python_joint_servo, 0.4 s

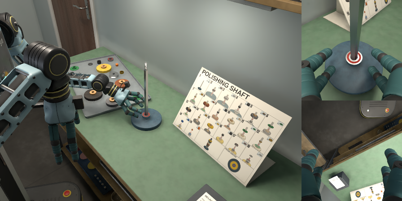R joints 49 82 -22 127 -77 115 135, 339 -333 352, 0 0 -100, 0 100 0, 112, tips 19 -66 131, 19 66 131, -19 66 131, -19 -66 131. L joints 9 17 -25 91 23 -32 85, 591 103 66, 77 -39 -50, -45 -89 0, 68, tips 19 42 131, 19 -42 131, -19 -40 131, -19 40 131. Torso joints 743. Base. Camera 453 -816 812, 16 78 -60, 98 -20 0
right.servo_j([0.855, 1.425, -0.376, 2.222, -1.341, 2.011, 2.361])
right.gripper.move(0.112)
right.move_thumb(0.019, -0.066, 0.131)
right.move_index(0.019, 0.066, 0.131)
right.move_middle(-0.019, 0.066, 0.131)
right.move_ring(-0.019, -0.066, 0.131)
left.servo_j([0.153, 0.294, -0.428, 1.589, 0.408, -0.561, 1.476])
left.gripper.move(0.068)
left.move_thumb(0.019, 0.042, 0.131)
left.move_index(0.019, -0.042, 0.131)
left.move_middle(-0.019, -0.040, 0.131)
left.move_ring(-0.019, 0.040, 0.131)
torso.move(0.743)
base.move(0.000, 0.000, 0.000)

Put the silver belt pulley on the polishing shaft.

right.servo_j([0.856, 1.424, -0.376, 2.221, -1.342, 2.012, 2.360])
left.servo_j([-0.031, 0.661, -0.320, 1.893, 0.691, -0.565, 1.474])
left.move_middle(-0.019, -0.041, 0.132)
left.move_ring(-0.019, 0.041, 0.132)
